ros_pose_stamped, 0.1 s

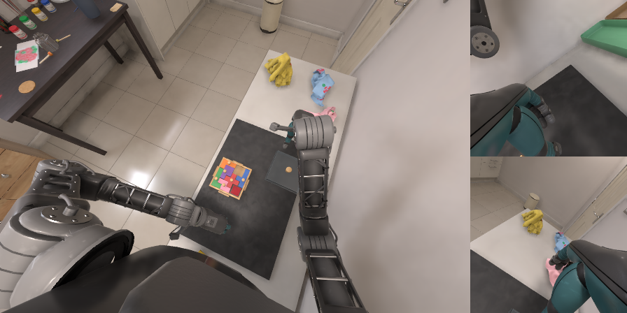R 527 -55 310, 0 0 -100, 100 0 0, 96, tips 15 -12 123, 21 106 124, 4 106 125, -13 107 122. L 118 57 110, 2 -5 -100, -5 100 -5, 31, tips 15 -24 125, 23 -70 125, 6 -70 126, -10 -40 66. Camera 207 21 824, 28 13 -95, 41 -91 0
right_pose: {position: {x: 0.5273, y: -0.0548, z: 0.3105}, orientation: {x: -0.707, y: -0.707, z: 0.000, w: 0.000}}
right_gripper: {position: 0.0960}
right_thumb: {thumb_x: 0.0149, thumb_y: -0.0120, thumb_z: 0.1231}
right_index: {index_x: 0.0211, index_y: 0.1056, index_z: 0.1242}
right_middle: {middle_x: 0.0039, middle_y: 0.1063, middle_z: 0.1253}
right_ring: {ring_x: -0.0126, ring_y: 0.1067, ring_z: 0.1216}
left_pose: {position: {x: 0.1185, y: 0.0574, z: 0.1097}, orientation: {x: -0.027, y: 0.999, z: -0.024, w: 0.009}}
left_gripper: {position: 0.0312}
left_thumb: {thumb_x: 0.0153, thumb_y: -0.0237, thumb_z: 0.1249}
left_index: {index_x: 0.0232, index_y: -0.0695, index_z: 0.1253}
left_middle: {middle_x: 0.0060, middle_y: -0.0704, middle_z: 0.1256}
left_ring: {ring_x: -0.0102, ring_y: -0.0399, ring_z: 0.0657}

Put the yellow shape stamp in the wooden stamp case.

right_pose: {position: {x: 0.5272, y: -0.0547, z: 0.3106}, orientation: {x: -0.707, y: -0.707, z: 0.000, w: 0.000}}
left_pose: {position: {x: 0.0739, y: 0.0615, z: 0.1087}, orientation: {x: -0.006, y: 1.000, z: -0.027, w: 0.004}}
left_gripper: {position: 0.0308}
left_thumb: {thumb_x: 0.0154, thumb_y: -0.0236, thumb_z: 0.1249}
left_index: {index_x: 0.0232, index_y: -0.0696, index_z: 0.1253}
left_middle: {middle_x: 0.0060, middle_y: -0.0704, middle_z: 0.1255}
left_ring: {ring_x: -0.0102, ring_y: -0.0399, ring_z: 0.0658}
